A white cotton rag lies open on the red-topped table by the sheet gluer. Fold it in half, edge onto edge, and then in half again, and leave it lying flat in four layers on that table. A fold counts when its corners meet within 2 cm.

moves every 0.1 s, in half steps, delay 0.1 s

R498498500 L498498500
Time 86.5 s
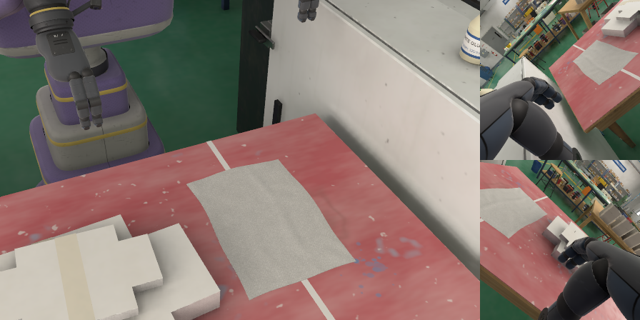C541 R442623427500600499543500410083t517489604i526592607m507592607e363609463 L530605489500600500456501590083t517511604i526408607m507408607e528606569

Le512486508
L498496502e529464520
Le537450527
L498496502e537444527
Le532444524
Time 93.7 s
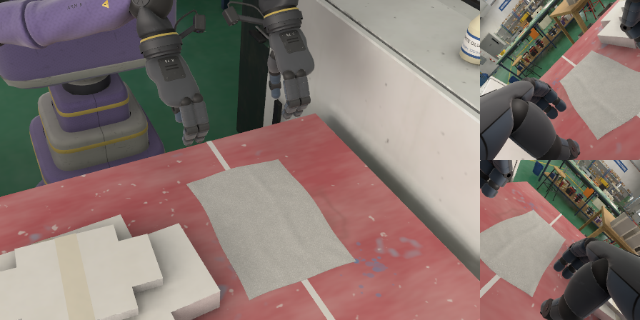C541 R484629422500600500542500409044t517511605i526570607m507570607e400602456 L523629439501600500461500592044t517490605i526430606m507430606e537562530

Re509528484 Le508524500
Re509526484 L497498503e508526498
R498498500e509524486 Le508524498
Re509522486 L496498501e505522497
Re508518488 Le505520497
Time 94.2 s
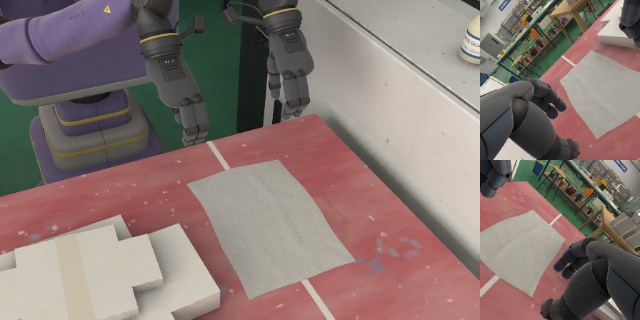C541 R484629421500600500542500409044t517511605i526570607m507570607e402610451 L523629439501600500461501592044t517490605i526430606m507430606e540568531

R496498501e506516490 Le505518497
Re506514492 L497498503e503514495
Le501510494
R498498500
hold
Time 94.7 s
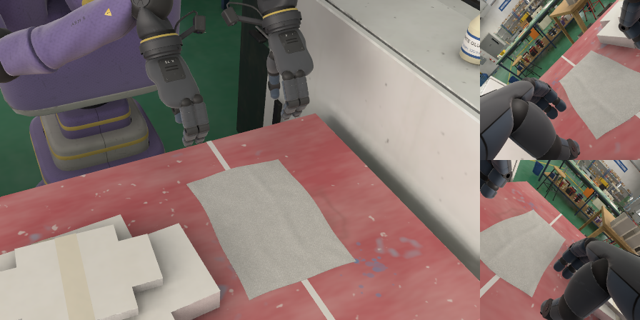C541 R484629421500600500542500409044t517511605i526570607m507570607e403615449 L523629439501600500461501592044t517490605i526430606m507430606e541572531

hold
L498500500
hold
hold
R516514478e510484498 L500514471
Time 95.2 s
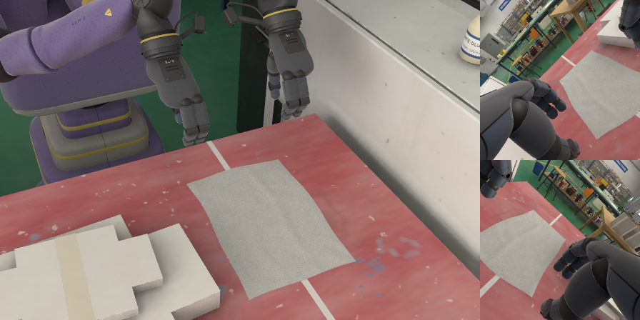C541 R484629421500600500542500409044t517511605i526570607m507570607e403615449 L523629439501600500461501592044t517490605i526430606m507430606e541572531

R535532455e518464500 L503530440500500502500
R538544448e524462507 L505546433500502502500
R533548458e528468516 L506550443
R521558473e522484516 L502560463
R511564485e513498511 L499566480
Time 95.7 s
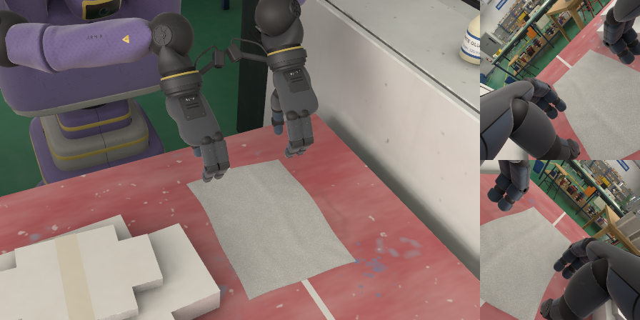C541 R493640411499600500542500409044t517511605i526570607m507570607e408607450 L524640425499600500461499592044t517490605i526430606m507430606e536578519

R503560495e508506508 L498562492
R500548500e506508509 L498550498
R497524503e506504509 L498526500
L497508503
hold
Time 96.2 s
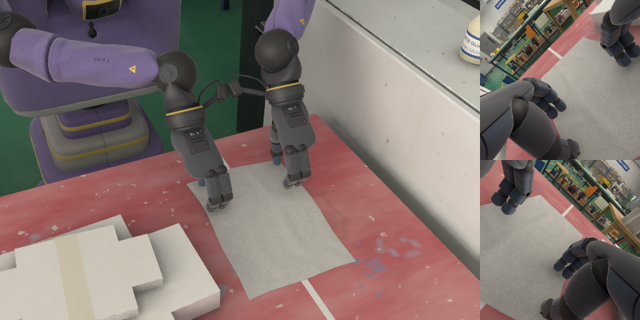C541 R494653409500600500542500409044t517511605i526570607m507570607e409608451 L525653423499600500461500592044t517490605i526430606m507430606e534585515

R497498503
hold
R497498503 L498498500
R497500503
R497502503 L496500501
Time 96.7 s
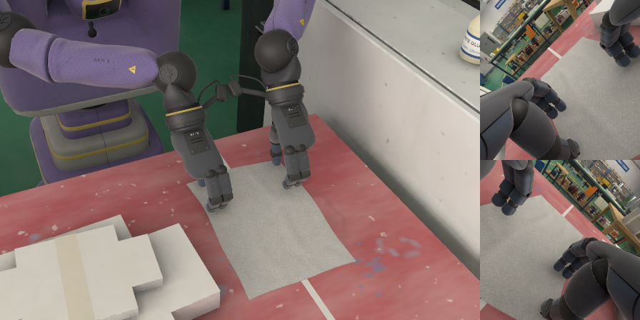C541 R494653409500600500542499409044t517511605i526570607m507570607e409609451 L525654423499600500461499592044t517490605i526430606m507430606e534586515

R497502503 L496502501
R496502501 L496502501
R497502503
L498500500
R497504503 L498500500
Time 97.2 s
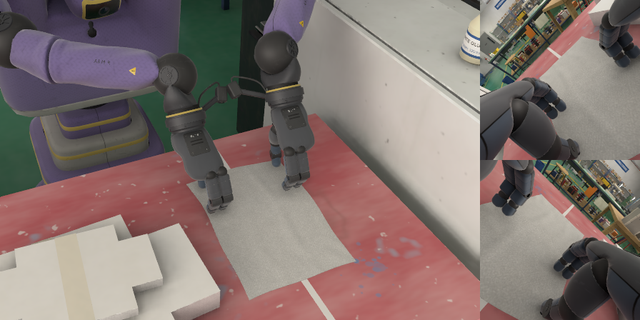C541 R494654409501600499543499409043t517511605i526570607m507570607e409609451 L524655423499600500462499592044t517490605i526430606m507430606e534586515

L498500502
R495502503 L498500502
L498500500
hold
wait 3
Rt500499501 L498500502
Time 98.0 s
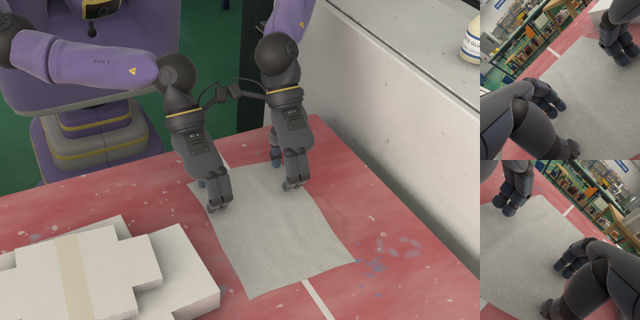C541 R494654409501600499543499410044t517511605i526570606m507570606e409609451 L524655423498600500462499592044t517490605i526430606m507430606e534587515

hold
L498500500
hold
hold
Rt500498500
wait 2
R488502509t500498499 L490498508
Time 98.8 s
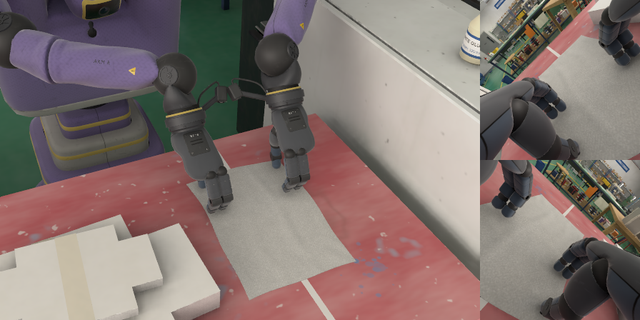C541 R494654409501600500543499410043t517511606i526570607m507570607e409609451 L524656423498600500462499592044t517490605i526430606m507430606e534587515

R474502522 L475500524499498496500
R464502533502500502500 L465500535
R463500537502500502500t500498500 L461500535499498496500
R463500535t500499500 L463500535499496496500
R463502535503500503500t500501500m500499500 L463500535501496496500
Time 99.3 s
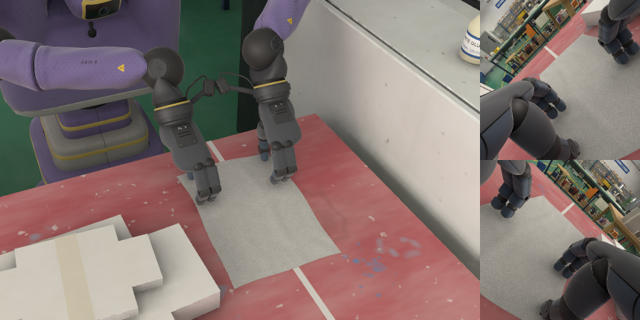C541 R488654415501600499544499410045t517510605i526571607m507571607e401613446 L518656429499600500461499592044t517490605i526430606m507430606e536586518

R463502537 L463500535501496496500
R463502537503500503500 L463500535
R472502529 L471500527
R485502514 L487500513
L495500503501498496500
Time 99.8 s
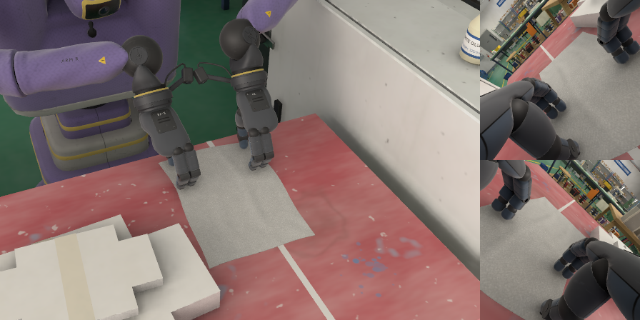C541 R479654423501600499545499411045t517510605i526571607m507571607e391617442 L510656438499600500459499591044t517490605i526430606m507430606e538586521

Rm500498500
L496498501
hold
R503492493503502503500 L499488496499500496500
R509474475505498503500 L501470485497504497500
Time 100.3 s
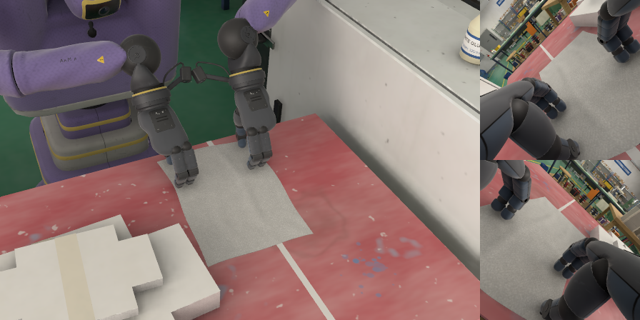C541 R479654424501600499546499411044t517510605i526570607m507570607e391617442 L510656438499600501459499591044t517490605i526430606m507430606e538586521

R517466457505500503500m500499500 L507466470496506499500
R523480450503504503500m500501500 L520480454497504497500e482494475
R529494448500506502500 L530492444500504498500e476502465
R525498449500506500500e545468519 L531494440500506498500e473510463
R519506457e539466518 L523504450e476516465
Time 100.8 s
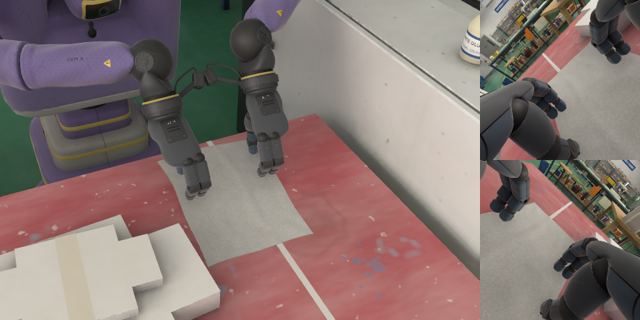C541 R485650411500600503544502410044t517510605i526570607m507570607e398612444 L515652427499600500464500593044t517490605i526430606m507430606e535584517

R512520471e530480516 L513520466
R505524485498502500500e522494514 L506524482
R501510496 L501512496
hold
L496496501500500500500
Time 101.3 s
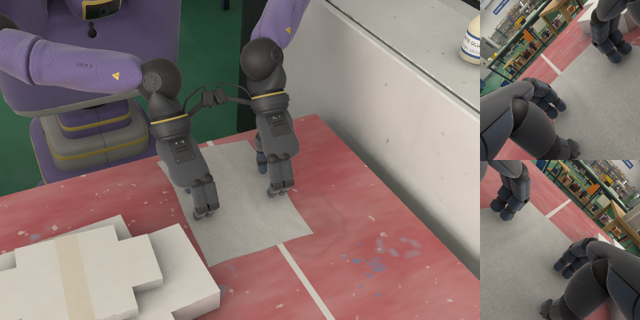C541 R488654405500600502543502410044t517510605i526570607m507570607e404606446 L518656420500600499465501594044t517490605i526430606m507430606e531588511

R497500503 L498496500
hold
L498498502
R497502503 L498502502
R497504503 L498506500
R497506503 L498506500
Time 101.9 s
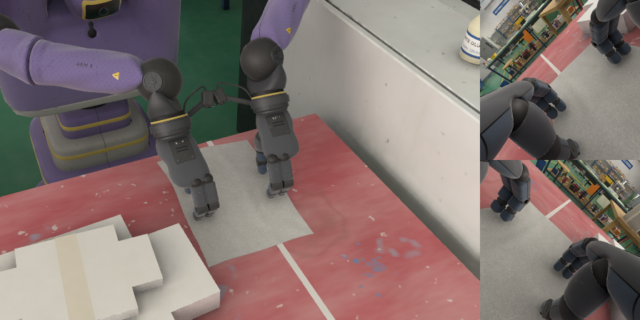C541 R488654405500600502543501410044t517510605i526570607m507570606e404607446 L518656420499600499465501594044t517490605i526430606m507430606e531588511

L498504500
L498506502
Lt500499500
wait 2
R497506503
L498508502
Lt500498501
hold
R497508503
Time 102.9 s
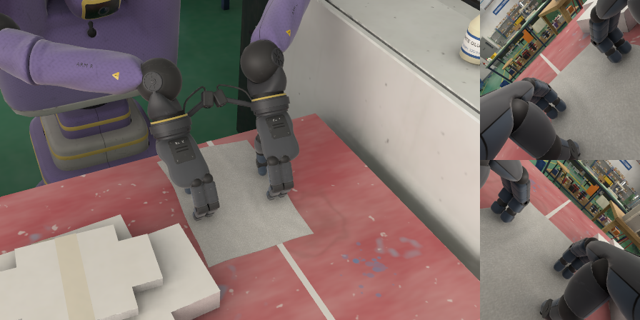C541 R488654405501600501543501410044t517510605i526570606m507570606e404607447 L518657420499600499465501594045t517490606i526430606m507430606e531589511

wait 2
R497506503500500500500 L497508503502500500500t501498500
hold
R497508503 L498508502502500500500t501498499
Rm500501501
hold
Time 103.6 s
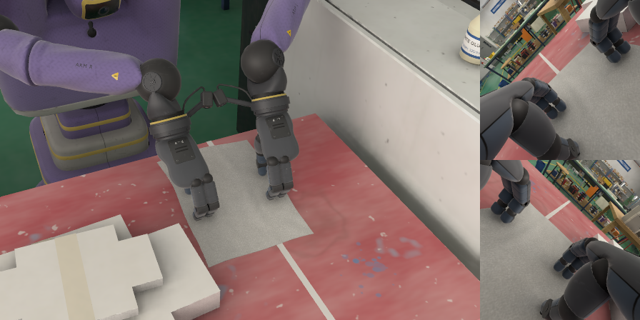C541 R488654405501600500543500410043t517510605i526569606m507569606e404607446 L518657420499600500465499594044t516490606i526430606m507430606e531589511

hold
R497506505500500500500
Rm500502501
R497508503500500500500
L498508502
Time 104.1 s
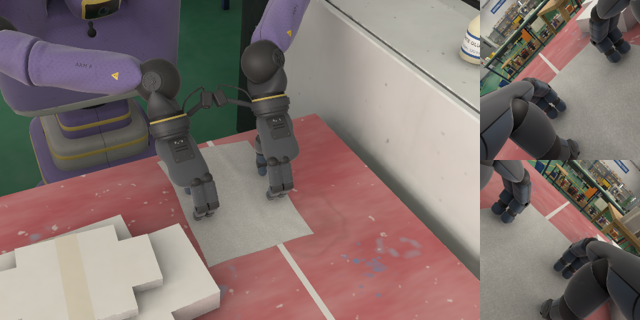C541 R488654405502600499543499410044t517511605i526570607m507570607e403607446 L518657420499600500465500594043t517489605i526430606m507430606e531589511

Lt501499501
Rt500500501
hold
hold
R497508503500500500500t500505500i500495500m500495500 Lt500495500i500505500m500505500
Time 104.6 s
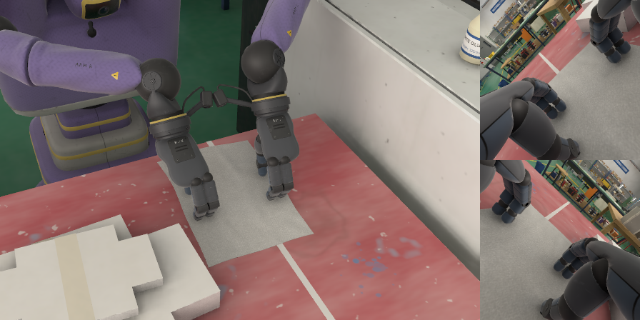C541 R488654405502600499544499410044t517511606i526570607m507570607e403607446 L518657419499600500465499594044t517489606i526430606m507430606e531589511

R497508503500498498500 L499508504502504502500
R496506501502496498500i500495500m500495500 Li500505500m500505500
Rt501505500i500495500m500495500 L499508504500502500500t500496500i500505500m500505500
R494508501i500494500m500494500 Lt500495500i500505500m500505500
Rt500504500 Li500505500m500505500
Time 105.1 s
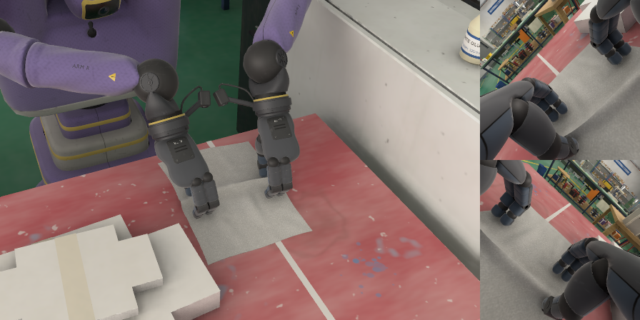C541 R488654405503600500545498411034t516515606i526564607m507564607e402608445 L518657419498600501467499594034t517486606i526437606m507437606e531589511

Rt500505500i500495500m500495500 Lt500495499i500505500m500505500
R496508501i500495500m500495500 L498510502t500494499i500504500m500504500
Rt500506500i500495500m500495500 Li500504500m500504500
Rt500506500i500495500m500495500 Lt500495500i500504500m500504500
R496506501t500507500i500495500m500495500 Li500504500m500504500
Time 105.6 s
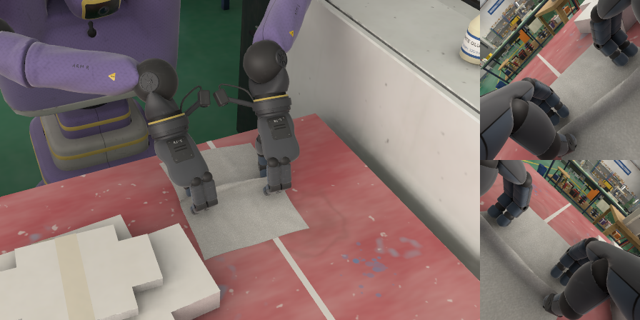C541 R488654405503600500546499411022t516518606i526556607m507556607e402608445 L518657419498600500467499594022t516481605i526443606m507443606e531589511

Rt500507500i500495500m500495500 Lt500495500i500504500m500504500
Rt500507499i500495500m500495500 Lt501495500i500504500m500504500
Rt500508499i500495500m500495500 L499508504t501494500i500504501m500504501
Rt500508499i500495500m500495500 Lt501493500i500504501m500504501
Ri500495500m500495500 Li500504500m500504500
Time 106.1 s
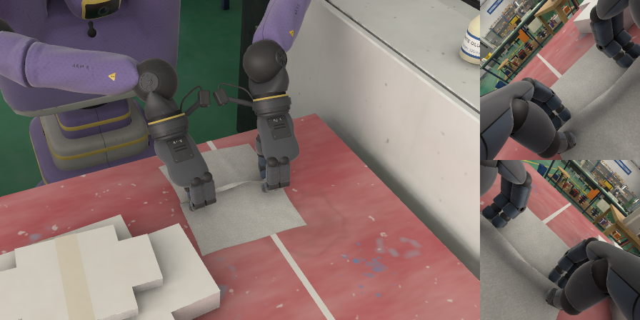C541 R488654405503600500545499411006t516526606i526548606m507548606e402608445 L518657420498600501467498594013t516478606i526450606m507450606e531589511

R496506501t500505500i500495500m500495500 Lt500494500i500505500m500505500
Rt500505500i500495500m500495500 Lt500494500i500505500m500505500
Rt500505500i500496500m500496500 Lt500493500i500505500m500505500
R496508501t500503500i500499500m500499500 Lt500492499i500505500m500505500
Rt501515495i500491496m500495498 Lt500491499
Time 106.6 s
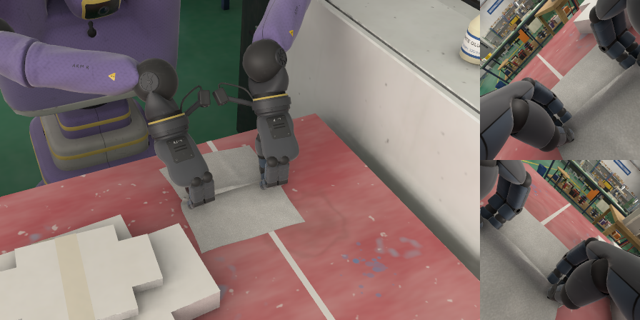C541 R488654405503600500545498411000t517530606i526543607m507543607e402608445 L518657420498600501467498594000t517473607i526457607m507457607e531589511

R496508501500500502500t503527488i500483490m500490495 Lt500490499
R496504501t505535482i500478485m500487493 L500506502i500502499
R496490501500500498500 L501492504498500500500t502480493i500511494m500507497
R496472501497500497500e490484490 L501476506494500501500t503468485i500518488m500511494
R494456499497500495500i500479485m500487493e489476488 L501458506492500500500t505463480i500523484m500514492
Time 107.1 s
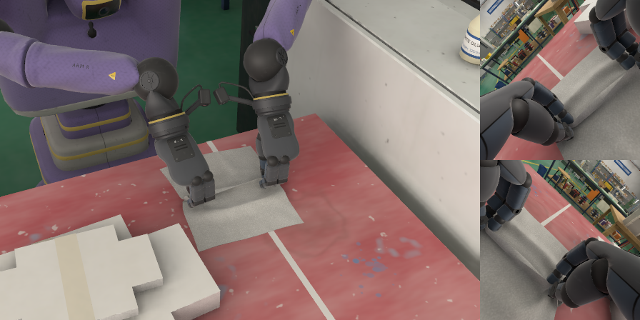C541 R489653405504600500546498411000t517532606i526541606m507542607e402607445 L518656420497600500467499595000t517470607i526458607m507458607e531589511

R494454499497500495500t504533481 L501456506494500499500
R494474499 L499472504
R496492499
hold
hold
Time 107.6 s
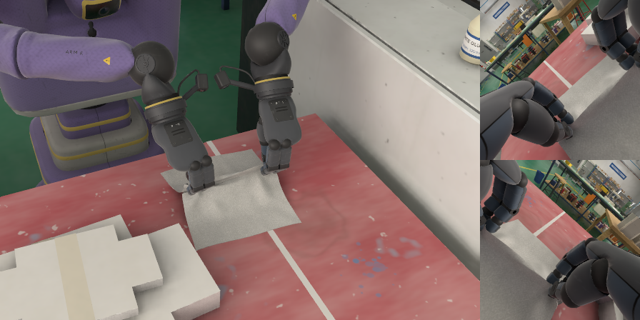C541 R489646405506600498546495411000t517532606i526541606m507541606e400603443 L518649420497600496467502595000t517469607i526458607m507458607e533586514

hold
hold
R494464499496498499500 L501464504496498499500
R496428499491494496500 L499428506489494496500
R495412497488492492500 L498412511487492495500e508464519
R497420497486490491500 L497420513487490495500e506464517
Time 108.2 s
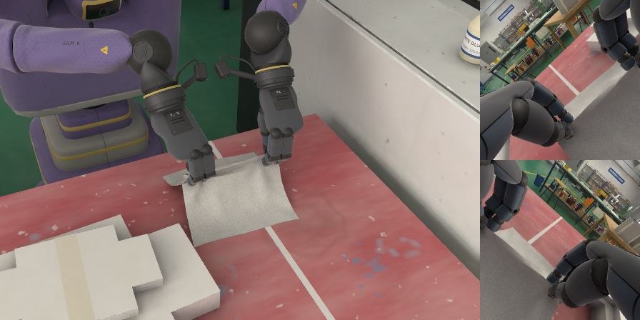C541 R489639405508600495548492412000t517532606i526541606m507541606e398600442 L518642420498600492466507594000t517469607i526458607m507458607e535582516

R500444492486482493500 L495444515487482495500e502474510
R504468489490474492500 L494472520488472494500
R507484486492468492500 L493486522490468494500
R509490486492466494500 L489490523492466494500
R510492488492466494500t505533482 L487490523492466494500
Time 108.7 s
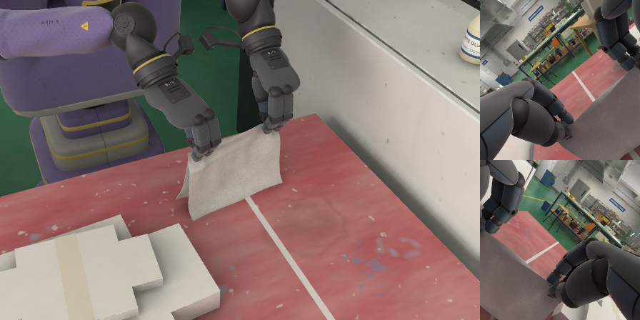C541 R491626403517598487563479425000t517533606i526541606m507541607e394597438 L517629424505598481448519584000t517469607i526459607m507459607e536576519

R510490488494466491500i500478485e496502499 L487488523492466494500
R512488489494466491500 L484488522492466494500
R512488489494466491500 L484488520492466492500
R512492489494466491500 L484492518494466491500
R512490489496466491500 L481492517496466493500e465494463
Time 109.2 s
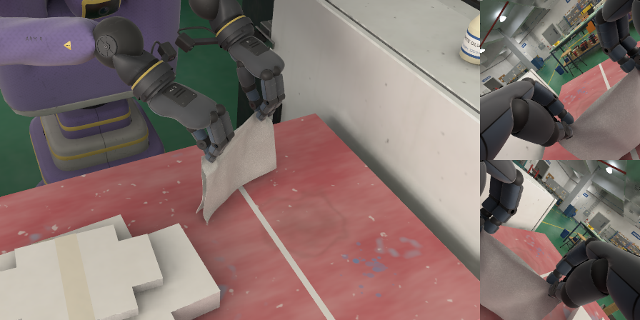C541 R496624401528595489582471450000t517533606i526541607m507541607e393598438 L514626429518596478426528561000t517469607i526459607m507459607e531574515

R512488491496468491500 L481490517496466493500e463494463
R513490493496470491500 L483488514496470491500e466500467
R507494496496480493500 L488492511499482494500e477500479
hold
hold
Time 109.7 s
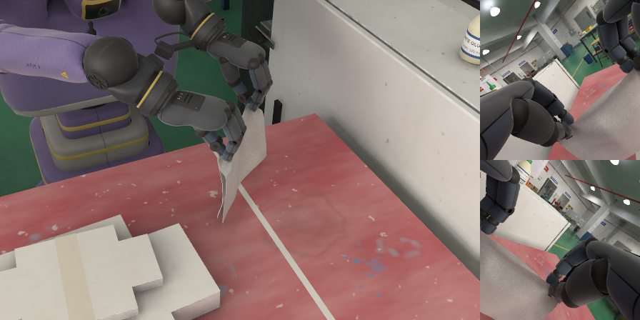C541 R501622399537593495590463476000t517533606i526541607m507542607e400599442 L510625432531593481414536537000t517469607i526459607m507459607e523572507

hold
hold
hold
hold
hold
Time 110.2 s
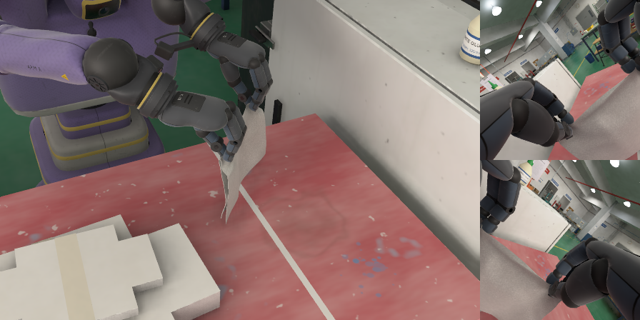C541 R501622399538593495590462476000t517533606i526541607m507541607e400599442 L510624432531593481414536537000t517469607i526459607m507459607e523572507

hold
hold
hold
hold
hold
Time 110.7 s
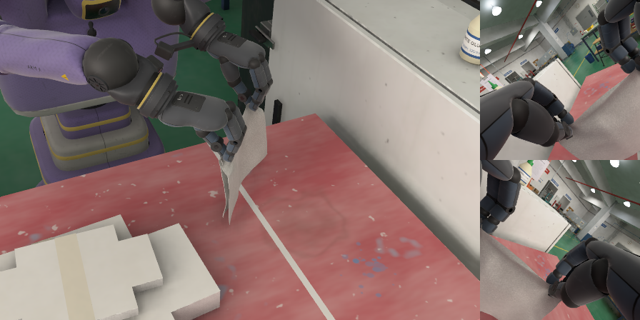C541 R501622399538593495590462476000t517533606i526541607m507541607e400599442 L510624432531593481414536537000t517469607i526459607m507459607e523572507

hold
hold
hold
hold
hold
hold
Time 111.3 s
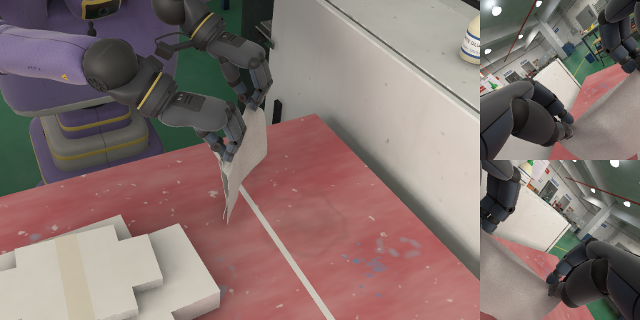C541 R501622399538593495590462476000t517533606i526541607m507541607e400599442 L510624432531593481414536537000t517469607i526459607m507459607e523572507

hold
hold
hold
hold
hold
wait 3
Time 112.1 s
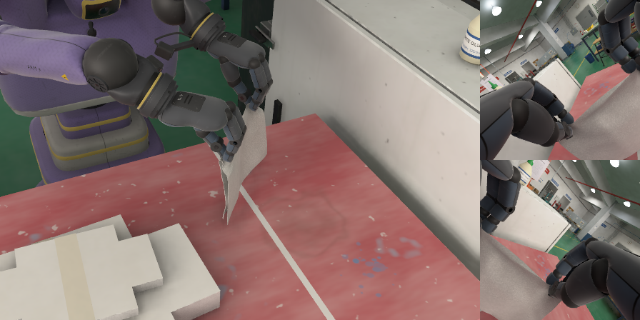C541 R501622399538593495590462476000t517533606i526541607m507541607e400599442 L510624432531593481414536537000t517469607i526459607m507459607e523572507

hold
hold
hold
hold
hold
hold
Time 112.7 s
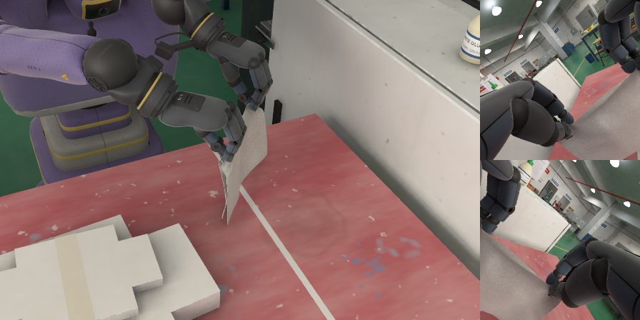C541 R501622399538593495590462476000t517533606i526541607m507541607e400599442 L510624432531593481414536537000t517469607i526459607m507459607e523572507

hold
hold
Rt504533482
hold
hold
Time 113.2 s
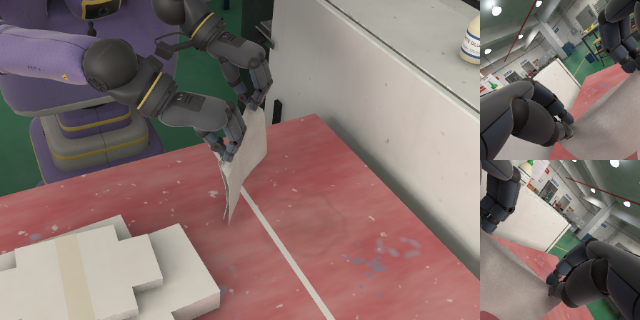C541 R501622399538593495590462476000t517533606i526541607m507541607e400599442 L510624432531593481414536537000t517469607i526459607m507459607e523572507

hold
hold
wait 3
R490500500 L495504503
R474522504498502498500e467516481 L479526509
R457546508 L462548515
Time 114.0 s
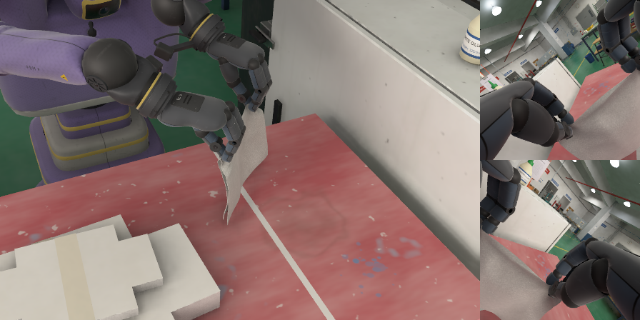C541 R500622400538592495589462476000t517533606i526541607m507541607e399599442 L510626433531593481414536537000t517469607i526459607m507459607e523572507

R447556512 L452558515
R446554516500500502500 L451558517502500502500
R447554518501500504500 L449556520503500503500
R447552518501500504500 L449556520503502505500e476532477
R444552517501500506500 L449556520503502505500
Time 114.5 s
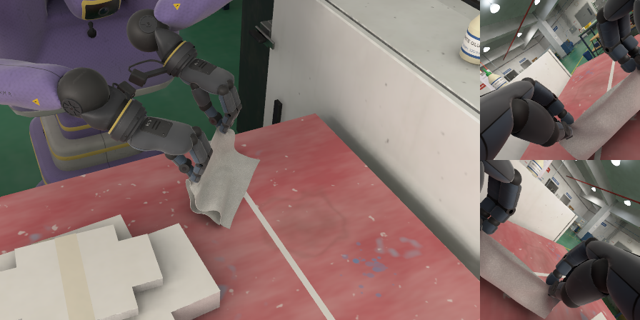C541 R487638404537593494590463476000t517533606i526541607m507541607e382609435 L497641437529594482414534537000t517469607i526459607m507459607e518581501

R444552517502500508500 L449554520504502507500
R449550518502500508500 L451552519504502507500
R456542514501500506500 L457544518503502505500
R473524508 L472526512503500503500
R488506503
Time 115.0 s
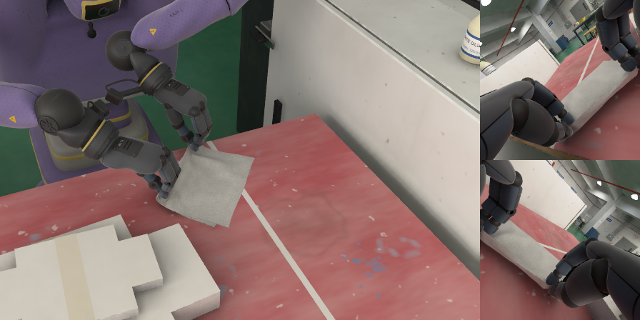C541 R474651408531595496592469475000t517533606i526541607m507541607e368616434 L485654441525596484412529538000t517469607i526459607m507459607e512590496

hold
L498500502502502502500
R498498500
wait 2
Rt504532483i500479485 Lt504465481
Rt503523490i500488491m500495496 Lt503475489i500513491m500505496
Rt501502498i500506498m500509499 Lt501496497i500494498m500489501
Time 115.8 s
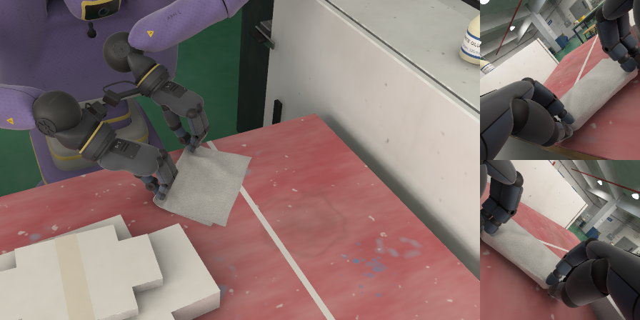C541 R474652408531595496592469475000t517533606i526541607m507541607e367616434 L484655441524596484412528538000t517469607i526458607m507458607e511591495

Rt500488500i500515500m500520502 Lt500510499i500483500m500482500
Rt500484500i500519500m500516501 Lt500514500i500482500m500483500
Rm500513500 Lt500514500i500487499m500488499
Rt500494500i500505499m500505499 Lt500507500i500495499m500495499
L500498502t500502500i500499500m500499500
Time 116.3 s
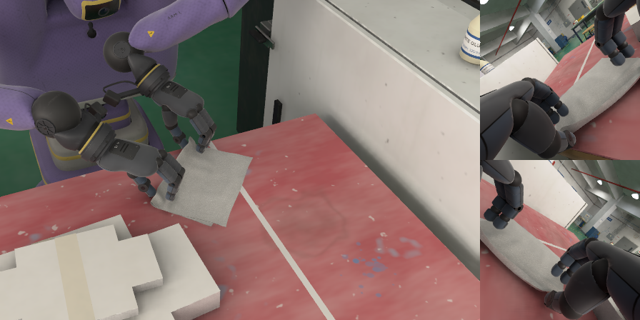C541 R474652408531595496592469475025t517520605i526561607m507561607e367616434 L484655441524596485412528539025t517480606i526439606m507439606e512591495

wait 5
R501496504
hold
R501496504
hold
hold
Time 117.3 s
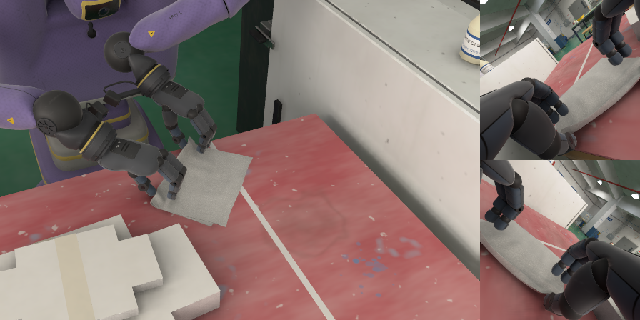C541 R474651408531595496592469475026t517519605i526561606m507561606e367616434 L484655441524596485412528539027t517481606i526439607m507439607e512591495

hold
R495494503504500516500t500490500i500510500m500510500 L495492503503500514500t500510500i500490500m500490500
R493490506509500529500 L489488505508500525500e519492512
R495490507509500533500i500508500m500508500 L493490504511500530500e522494516
R497496505507500533500 L496496501513500530500e524502517
R500502502507500531500 L500504502513500530500
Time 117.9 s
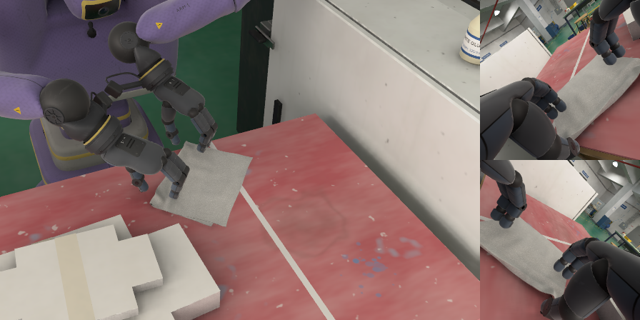C541 R473651409515599501596486474044t517511605i526570606m507570606e373611434 L482653442509599490409512540044t517490606i526430607m507430607e515590498

R502506502508500527500 L502508502510500526500
R500502502504500516500 L502502502505500515500
hold
R497498503500500500500
L498498500
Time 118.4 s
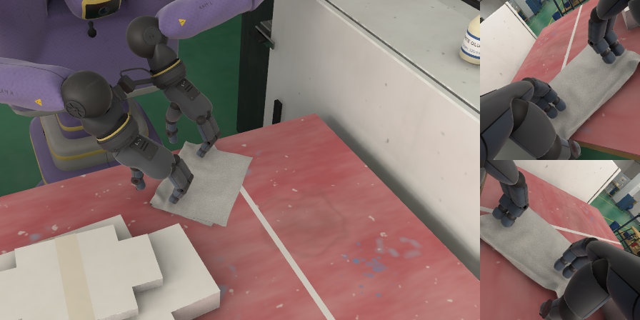C541 R472652409496600506596506474046t517509605i526571606m507571606e381606435 L482655442491600498409492540046t517491606i526429607m507429607e520592501

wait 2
L498498502
R498498502
L498500502
R498500502
R498500502 L500500502
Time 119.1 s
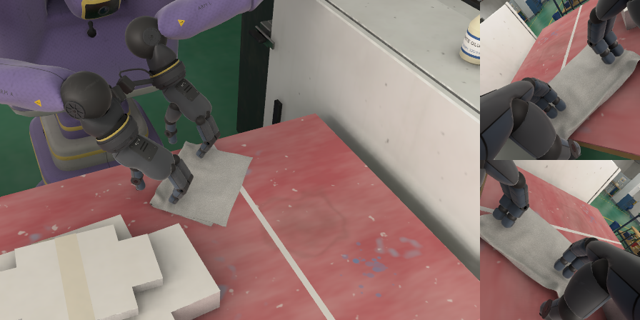C541 R472652409496600506596506474046t517509605i526571606m507571606e381607435 L482655442491600498409493540046t517491606i526429607m507429607e520592501

hold
R498498502
L498498502
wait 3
R498498502
hold
R498500502 L498500502
hold
